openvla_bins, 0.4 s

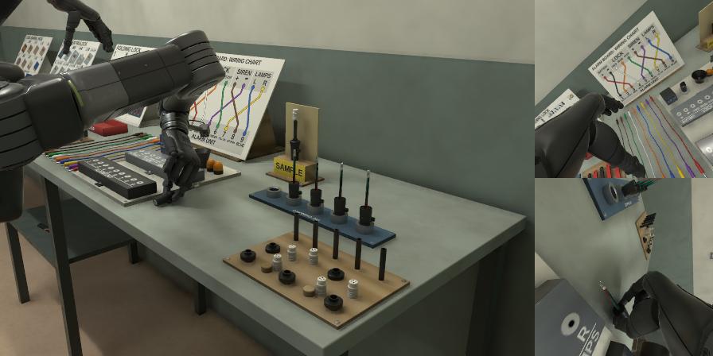R -208 34 1073, -37 93 -7, 70 23 -68, 9, tips 15 28 125, 15 61 125, 6 44 67, -10 40 59, -21 40 53. L -467 -338 1281, 0 95 32, -74 22 -64, 96, tips 15 12 123, 21 -106 124, 4 -106 125, -13 -107 122, -28 -104 102. Base. Camera 1197, 0 -95 -32

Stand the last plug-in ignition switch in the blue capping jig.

133 91 116 137 130 120 0 128 128 128 128 128 128 128 128 127 128 128 128 128 128 127 128 128 128 128 128 128 255 128 128 128 128 128 128 128 128 128 128 128 128 128 128 128 128 128 128
